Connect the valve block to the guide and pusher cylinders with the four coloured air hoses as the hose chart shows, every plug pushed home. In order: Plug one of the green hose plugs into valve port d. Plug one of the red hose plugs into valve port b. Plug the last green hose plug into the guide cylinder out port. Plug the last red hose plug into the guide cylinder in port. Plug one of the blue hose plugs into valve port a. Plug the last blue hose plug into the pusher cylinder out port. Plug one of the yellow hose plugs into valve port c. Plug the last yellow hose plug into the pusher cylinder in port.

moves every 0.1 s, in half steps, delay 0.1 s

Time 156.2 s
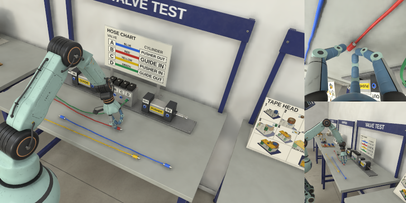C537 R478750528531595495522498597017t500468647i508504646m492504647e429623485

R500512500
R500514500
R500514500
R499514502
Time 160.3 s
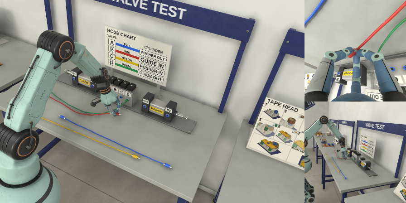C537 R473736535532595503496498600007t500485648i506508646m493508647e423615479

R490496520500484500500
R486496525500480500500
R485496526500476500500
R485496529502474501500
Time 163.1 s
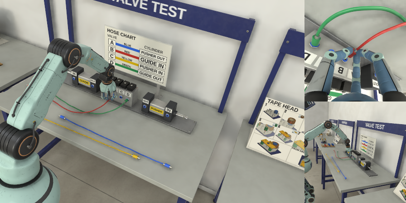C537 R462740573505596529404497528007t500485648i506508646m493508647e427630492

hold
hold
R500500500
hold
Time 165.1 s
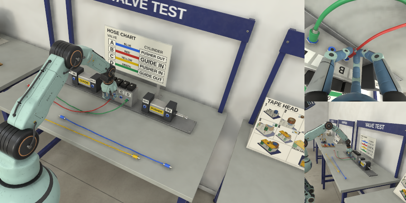C537 R463741576506595531403498526007t500485648i506508646m493508647e427631493

R501500506
hold
R500500503
R502500504500498500500
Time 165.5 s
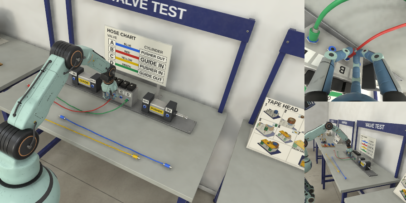C537 R463741577506595531403498526007t500485648i506508646m493508647e427632494

hold
hold
R502500504
hold
R502500507
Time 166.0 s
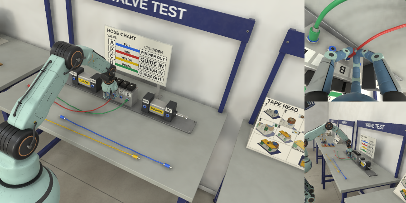C537 R463741577506595531403498525007t500485648i506508646m493508647e428632494

R504500508500500500500
R504500511
R504500508
R504500508
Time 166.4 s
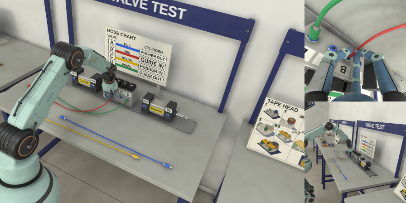C537 R464741578506595530403498525007t500485648i506508646m493508647e428633494

R504502511
R504500511
R504500511
hold
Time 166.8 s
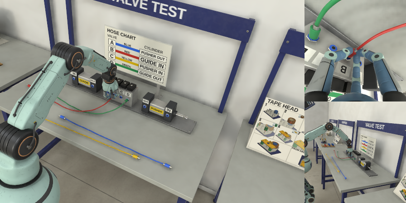C537 R464741578506595530403498525007t500485648i506508646m494508647e428634495

hold
R504502511
hold
R505500514
R506500515
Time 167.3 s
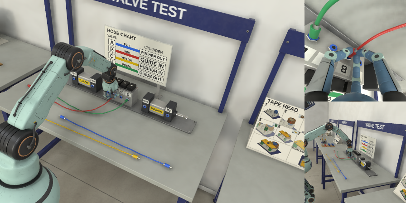C537 R464741579506595530403498526007t500485648i507508646m494508647e428634495

R508502516
R507502518t500505498i495490496m504490495
R506500515t500508496i493485493m506485492
R506502512t500511495i492482491m507482491
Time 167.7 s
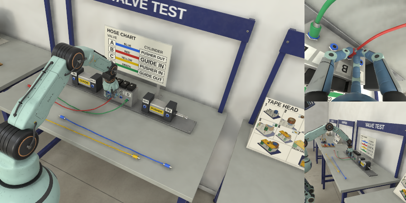C537 R464741580506595530403498526008t500484648i507508647m494507646e428635496

Rt500516492i491481489m509481489
Rt500521489i491481489m509481489
Rt500524487i491481489
hold
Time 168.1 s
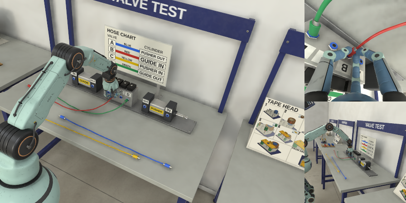C537 R464740580505595530403498526007t500483648i508506646m495506646e428635496

hold
R508504509
hold
R509502512
R510502513
hold
R510502513
hold
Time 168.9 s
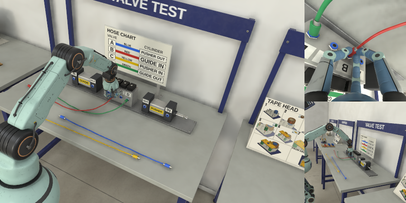C537 R464740580505595530403497526008t500484648i509506646m495507645e428635496

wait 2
R508502509
R508502506
R505502504
R503502500
R501502498
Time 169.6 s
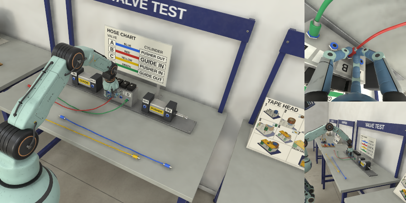C537 R464740580506595530403498526007t500483648i509506646m495507646e428634495

R501502496
R499502494
R499502494
R500500493
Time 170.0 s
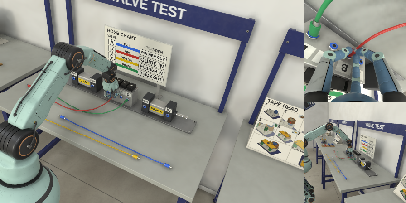C537 R464740580506595531403498525007t500483648i507505645m494506646e428633495

hold
hold
Rt500489498i506503500m497502500
Rt500491497i507504499m496503500
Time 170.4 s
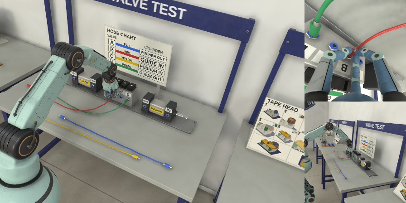C537 R464740580506595531403498525008t500482648i507505645m493506646e428633495

Rt500491497m495504500
Rt500486499i509504500
R500502500t500487501i503501501m500499500
Rt500492502i499498502
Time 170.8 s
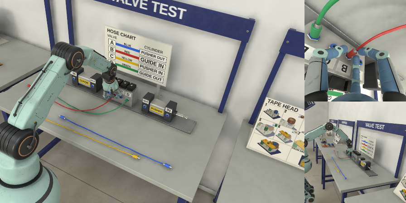C537 R464740579506595531403498525028t500466645i514510644m489509646e428633495

Rt500499501i495496501m501497500
Rt500502501i496497502
hold
Rm501498500
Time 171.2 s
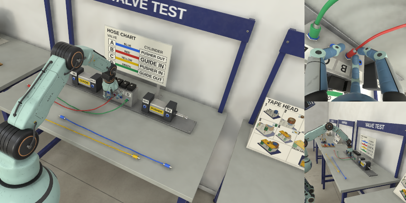C537 R464740579506595530403498525025t500465647i512508647m490507646e428633495

Ri497497500m502497501
Ri496496499
Ri495495498m502496501
R500500500i494494496m502496499
R496498499i494494495m502496498
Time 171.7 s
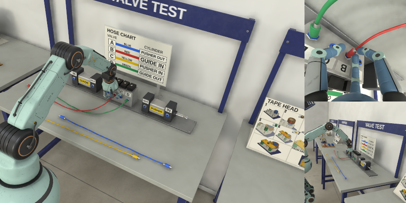C537 R464740579506595530403498525023t500465647i511507647m490506648e428633494

R495492496i495494495m501498497
R493486492i498497497m498501498
R493482490i502499500m498503499
R494482491i504503503
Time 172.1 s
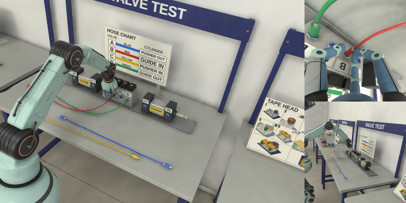C537 R462738577506595531403498525018t500465647i506501643m491504645e427630493

R495482494t500501500i504504504m500501501
R495484494
R496488495i501502501m500500501
R500492497
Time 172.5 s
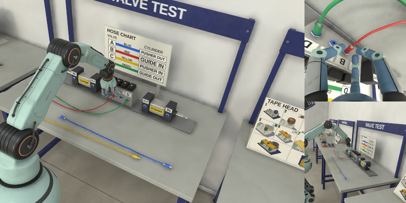C537 R461734576506595531403498525022t500466647i510505647m490506646e425627491

hold
hold
hold
R488494496500498500500
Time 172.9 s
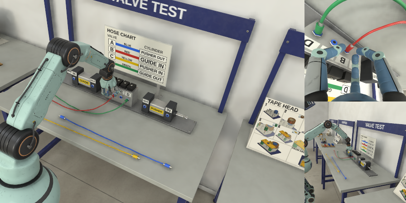C537 R461734576506595531403498525022t500466647i510506646m490506647e425627491

R475488494503496500500
R459482491504494498500
R447482490504492498500
R436484495504488498500
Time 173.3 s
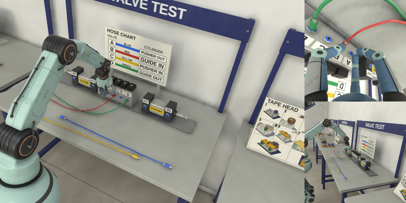C537 R453730574506594533402499521022t500466647i510506646m490506647e421622488

R427490500503484500500
R425496506502482501500
R426502512499480502500
R426504515500476500500
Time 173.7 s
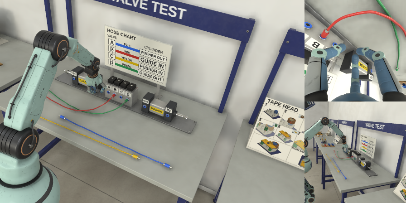C537 R437729575501594535400499507022t500466647i510506646m490506647e415618487

R426504515500476500500
R428504516499476502500
R428504519499474502500
R428506519500472500500
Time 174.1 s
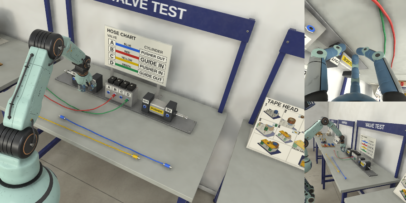C537 R420730578495594534401499488022t500466647i510506646m490506647e410619489

R428508519502472501500
R430508520502474501500
R432508521500474500500
R431510525500472500500
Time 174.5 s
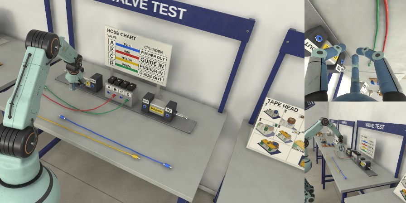C537 R405732582488594533405499468022t500466647i510506646m490506647e405621492

R430510527499472502500
R430510527500472503500
R430510527502472501500
R430512530500474500500
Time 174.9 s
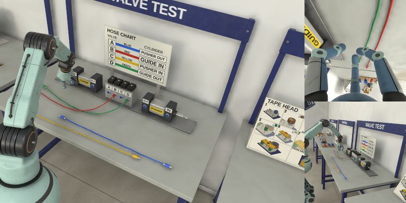C537 R389734588481594529414499449022t500466647i510506646m490506647e400627498

R431512531500476500500
R434512531502476501500
R435514533502476501500
R436520535500478500500
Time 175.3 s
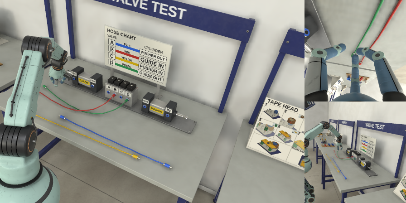C537 R374737595476594525425499434022t500466647i510506646m490506647e394635504

R436528535498480499500
R439534531498482499500
R443538529498482499500
R451534525500486500500
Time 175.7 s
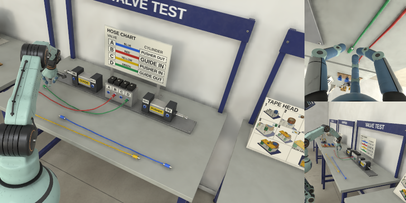C537 R360744602474595519436498423022t500466647i510506646m490506647e387648511

R460530523500490500500
R471522515500492500500
R480516510500494500500
R489506504500496500500
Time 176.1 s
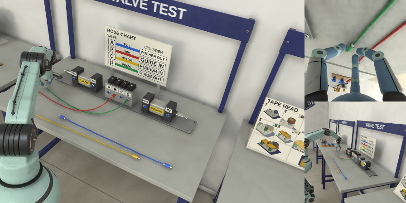C537 R353749605473595517441498419022t500466647i510506646m490506647e383658515

R496502502
hold
hold
R499504502
R500508503
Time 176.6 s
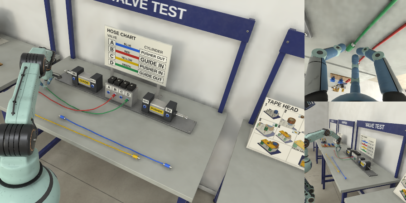C537 R352750605473595517442498419022t500466647i510506646m490506647e383659515

R499512504
R499514504
R498514503
R498510503
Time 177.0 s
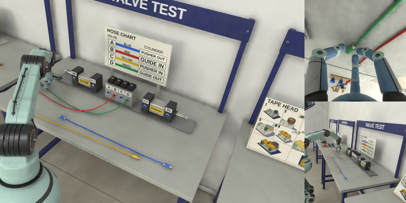C537 R352753606473595517442498419022t500466647i510506646m490506647e382662516

R499508502
R499508502
hold
hold
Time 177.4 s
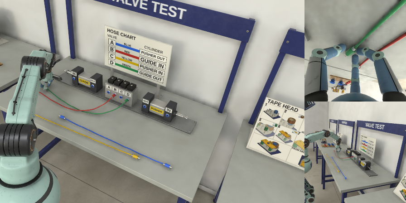C537 R352754607473595517442498419022t500466647i510506646m490506647e382664516

hold
Rt500511502i494496498m507496498
hold
Rt500513501
Rt500516497
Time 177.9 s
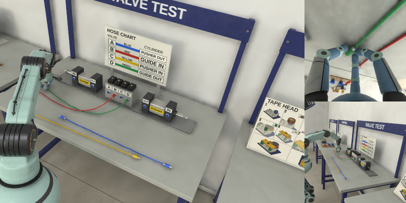C537 R352754607473595517442498419011t500475649i507503646m494503646e382663516

Rt500518496i496498498
Rt500519495i493496496
Rt500521492i490492493m503496497
Rt500524488i489487490m505492494
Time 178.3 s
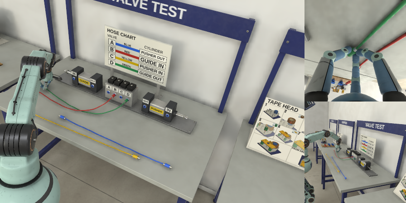C537 R352754607473595517442498419009t500483650i506508647m493507647e382663516

Rt500527484i490483490m507488493
Ri491480490m510484491
Rt500527484m510482490
hold
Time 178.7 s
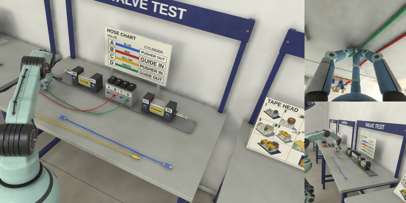C537 R352754607473595517442498419008t500485648i505509646m492508647e382663516

R500500500
R500492500
R501482498
R504470498
R510462500
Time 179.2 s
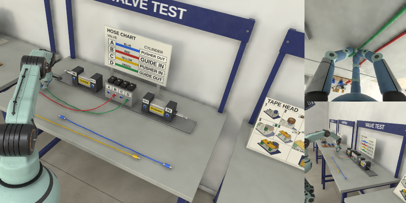C537 R352751606473595517442498419008t500485648i505509646m492508647e382661515

R523460500498506499500
R535462497498514499500
R545466494498520499500
R550474490498522499500
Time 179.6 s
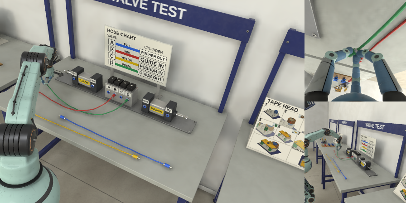C537 R358743606475595518436498423008t500485648i505509646m492508647e386653513

R550480490498524499500
R550486490498524499500
R551492489498524499500
R550494487498524499500
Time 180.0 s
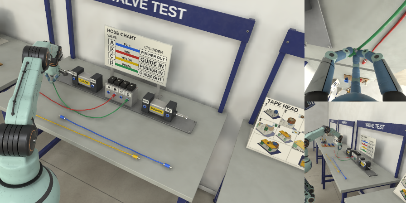C537 R368739604478595521425498434008t500485648i505509646m492507647e389647511

R552498484498524499500
R552498484500524500500
R552500487500524500500
R552500487500522500500
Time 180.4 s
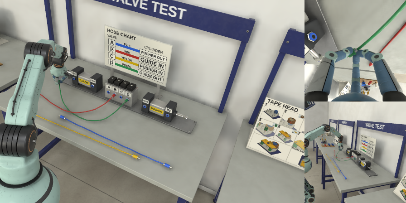C537 R381738601483595525413497451008t500485648i505509646m492507647e395640507

R552500484500522500500
R553500483498524499500
R552498484498524499500
R552498484500524500500
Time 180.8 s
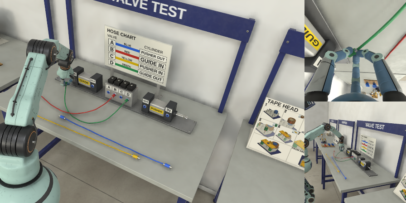C537 R393738598488595527406497467008t500485648i505509646m492507647e400636505

R550498483500524500500
R549498482501524498500
R550502480498524499500
R552502481498524499500
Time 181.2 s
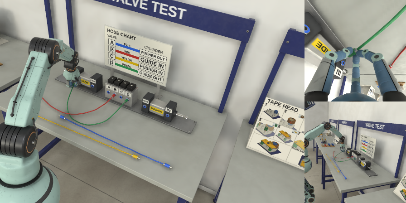C537 R404738594493595529401497485008t500485648i505509646m492507647e404633502

R552504481500526500500
R549506482500524500500
R544504485498520499500
R536502489498518499500
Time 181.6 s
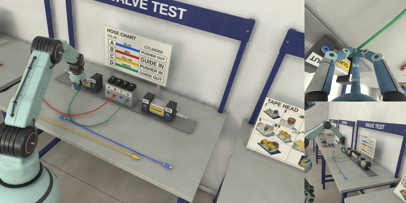C537 R415739590498595530400497503008t500485648i505509646m492507647e407631500

R527502490500514500500
R519502492501510498500
hold
R501500498500502500500
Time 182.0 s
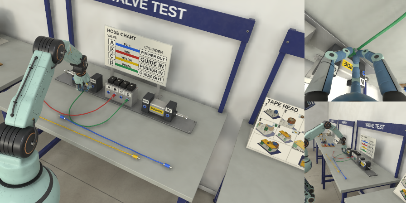C537 R421740589502595530401498513008t500485648i505509646m492507647e408630499

hold
hold
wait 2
R503500502
R505500506
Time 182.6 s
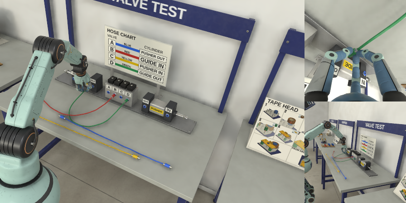C537 R421740589502595530401498514008t500485648i505509646m492507647e409630499

R507502508500502500500
R511502508
R513502512501504498500
R515504514503504500500
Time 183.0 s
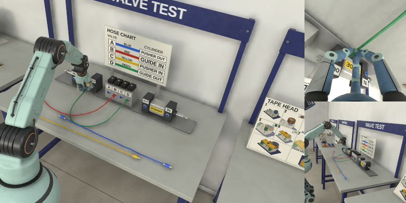C537 R422740590502595530401498514008t500485648i505509646m492507647e409632500

R512504511
R510500510500502500500
R507500508500504500500
R504500505
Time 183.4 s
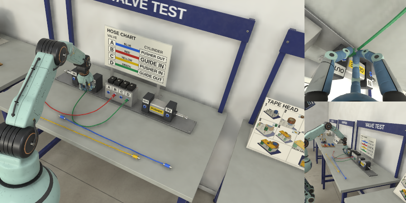C537 R425740593503595531402498517008t500485648i505509646m492507647e410634502

hold
R500500500
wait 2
R502500501
R500500503500498500500
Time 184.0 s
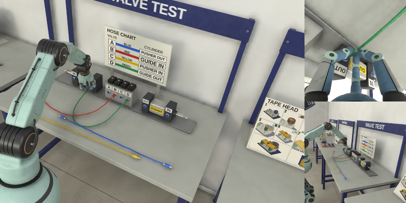C537 R425740594503595531402498518008t500485648i505509646m492507647e410634502

R500502503
R499502504500498500500
R499500504500498500500
R500500503500498500500
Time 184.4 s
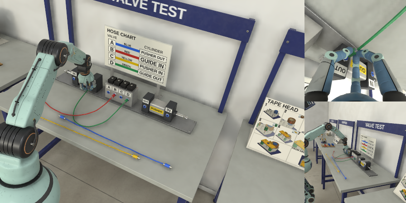C537 R425741594503595531401498516008t500485648i505509646m492507647e410635502

hold
R500500500
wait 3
R502500501497498500500
R504498505
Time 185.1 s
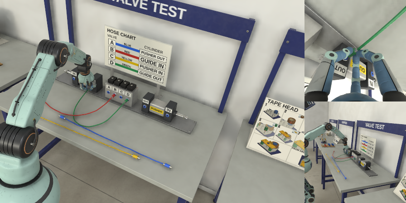C537 R425741595503595531401498516008t500485648i505509646m492507647e411636503

R504498505
R503500502
R502500504499498502500
hold
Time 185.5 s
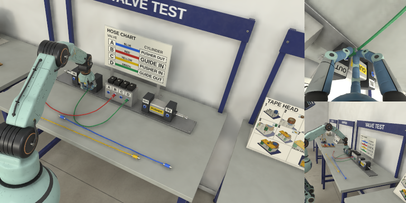C537 R426741595502595530401498515008t500485648i505508646m492507647e411637503

R502500501500500500500
hold
hold
R500500503
R502500504
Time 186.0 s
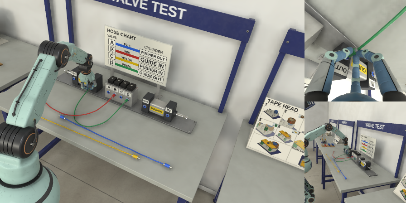C537 R426741596502596529401497514007t500485648i505508646m492507647e411637503

R504502505
R505502506
R506500509
R506500512
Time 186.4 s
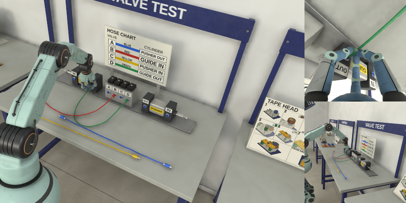C537 R427741596502596529401497514008t500485648i505509646m492507647e411638504

R504500511
R506500512
R508502513
R508502513
